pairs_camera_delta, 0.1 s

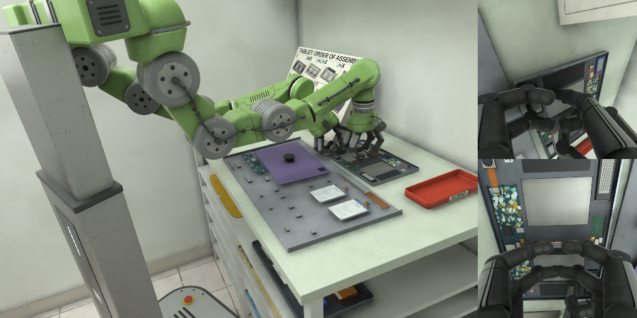R 382 -11 1084, 13 88 45, -93 27 -27, 10, tips 18 -12 131, 18 13 132, -18 6 129, -18 -5 129. L 332 -31 1134, 61 71 35, 78 -62 -10, 0, tips 0 -1 147, 18 -11 108, -18 -11 108, -18 11 108. Base. Camera 540, -12 -89 -45

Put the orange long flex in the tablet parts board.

R: position x=-8 y=-9 z=-9 rotation rx=-0.1 ry=-0.1 rz=+0.1 grip=-10 thumb thumb_x=+0 thumb_y=+12 thumb_z=-8 index index_x=+0 index_y=-18 index_z=-12 middle middle_x=+0 middle_y=-13 middle_z=-8 ring ring_x=+0 ring_y=+13 ring_z=-9 | L: position x=+1 y=+17 z=+10 rotation rx=+0.0 ry=-0.7 rz=+1.3 thumb thumb_x=+3 thumb_y=+6 thumb_z=+4 index index_x=+0 index_y=+0 index_z=+0 middle middle_x=+0 middle_y=+0 middle_z=+0 ring ring_x=+0 ring_y=+0 ring_z=+1 | base forward=+0 left=+0 turn_left=+0.0
